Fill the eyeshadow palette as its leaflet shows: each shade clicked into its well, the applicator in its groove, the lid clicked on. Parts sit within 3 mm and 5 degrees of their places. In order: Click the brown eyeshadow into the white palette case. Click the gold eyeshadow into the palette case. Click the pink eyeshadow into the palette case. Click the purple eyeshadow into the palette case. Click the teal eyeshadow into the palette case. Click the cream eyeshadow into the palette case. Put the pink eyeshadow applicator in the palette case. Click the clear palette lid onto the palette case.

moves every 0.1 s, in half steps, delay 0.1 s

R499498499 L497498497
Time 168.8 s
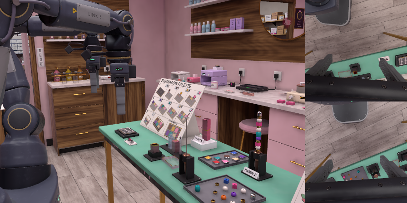C511 R478543447500600500488500599110e434476383 L447539517500600500487500599110e371479498

B503501500
R497500497 B512505500
B525509500
B537513500
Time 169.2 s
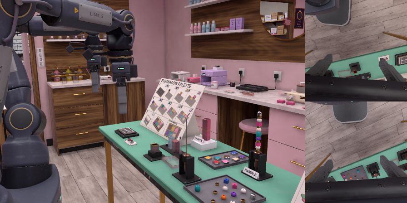C511 R480542448500600500488500599110e436476384 L449539518500600500487500599110e372479499

B547517500
B554520500
B558521500
B559521500
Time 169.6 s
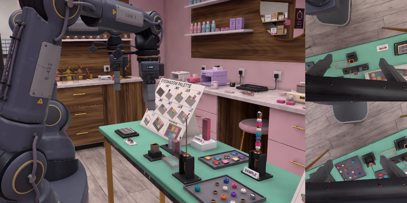C511 R501543459500600500488500599110e454476393 L469539529500600500487500599110e391479509

L497498497 B559521499
B555520499
B548518500
B538514500
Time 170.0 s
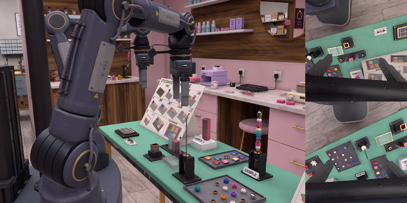C511 R525543471500600500488500599110e477476405 L494540541500600500488500599110e415479521

B528510500
B516506500
hold
hold
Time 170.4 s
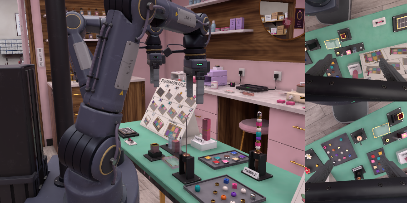C511 R534543476500600500488500599110e489476411 L503540546500600500488500599110e426479527

R497498497
hold
hold
hold
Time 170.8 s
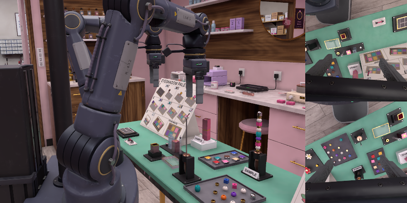C511 R534543476500600500488500599110e489476411 L503539545500600500488500599110e426479527

hold
R496498490 L510504493500502500460
R497498481 L522512488500502500460
R499500469 L536522483500504500460
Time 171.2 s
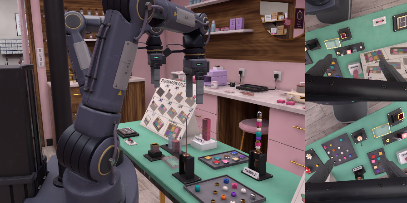C511 R534543475500600500488500599110e489476411 L504540545500600500488500599110e427479527

R496500457 L545528478500504500460
R495498447 L559536473501506499460
R494494440 L571542471501508499460
R494494437 L575546469500508500470
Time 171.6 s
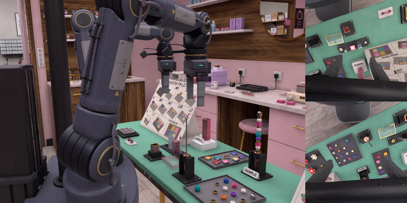C511 R533543466500600500488500599110e487475404 L515547540500600500492500600056e437478530

R493496436 L576550468499508499500
R493498433 L575550467500508497500
R493496433 L572550467501508499500
R493496433 L572548467500508500500
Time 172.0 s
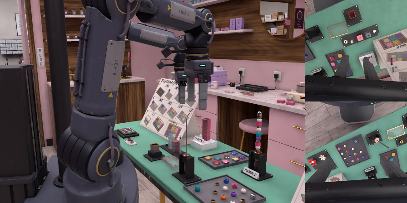C511 R532542452500600500488500599110e482474394 L532558534499600500498500600033e455477533

R495498435 L571546468499508499500
R496500436 L575548469500508497500
R494500440 L575548469500508497500
R496500439 L576548471501508499500
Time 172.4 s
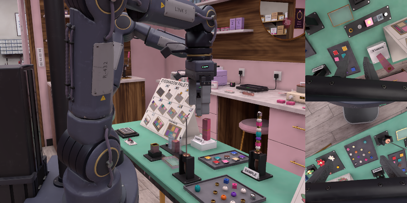C511 R531542438500600500488500599110e476475385 L548569527499600500504500600033e474481533

R494500437 L576550471500508500500
R493498439 L572550469499506499500
R492496437 L568556468500506497500
R493496442 L554560476501508499500
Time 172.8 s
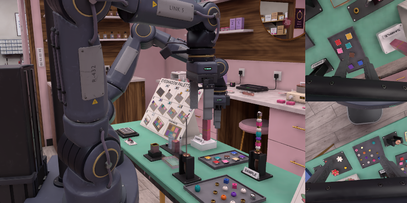C511 R531542425500600500488500599110e470476377 L565580520499600500509500600033e493488531

R494498443 L542564484501508499500
R495498453 L520560492499506499500
R495500462 L504552496499504499500
R496498474 L497540500
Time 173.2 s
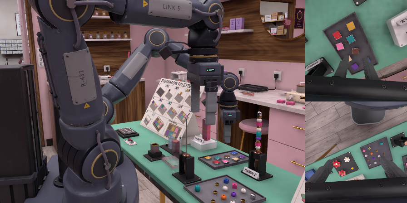C511 R530542414500600500488500599110e464478371 L572594517499600500515500599033e505496529

R497498481 L497530500501502499500
R498498489 L499516501
hold
hold
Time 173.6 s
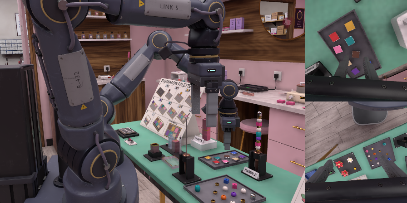C511 R529542410500600500488500599110e462479370 L572600517500600500516500599033e507498529

L497498500
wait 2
R496498501
L497496500
hold
L497498500
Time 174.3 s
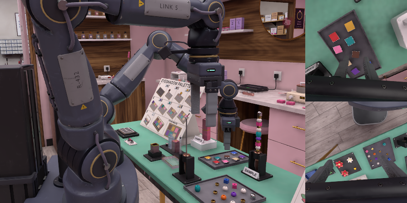C511 R529542410500600500488500599110e462479370 L572599517500600501516500599033e507498529

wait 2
L499506499
L499514499
L499522499
L500528497497500500500
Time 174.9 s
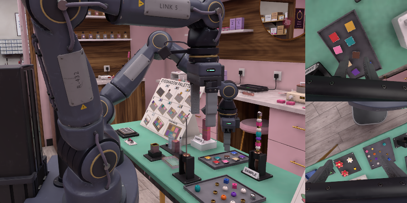C511 R529542410500600500488500599110e462479370 L572601517500600501516500599033e508499529

L501530499
L500526500
L500520500
L499514499
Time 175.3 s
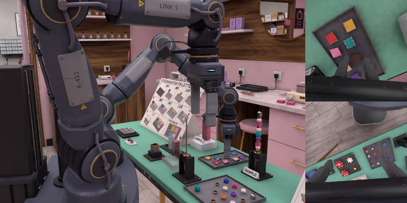C511 R529542410500600500488500599110e462479370 L573607516500600499516501599033e511502529

L500508500
hold
hold
L499498499500498500500
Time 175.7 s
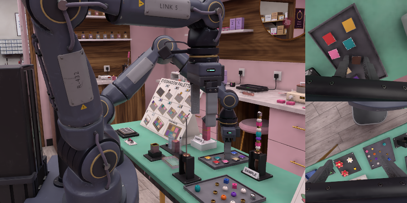C511 R529542410500600500488500599110e462479370 L573609517500600499516501599033e512503529

hold
hold
L497498500500500500483
hold
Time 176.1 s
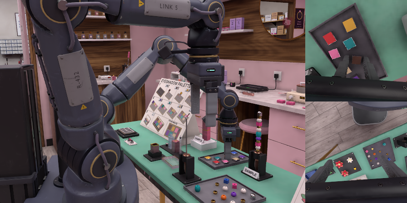C511 R529542410500600500488500599110e462479370 L573609516500600499515501599033e512503529

hold
hold
hold
hold
L499486501
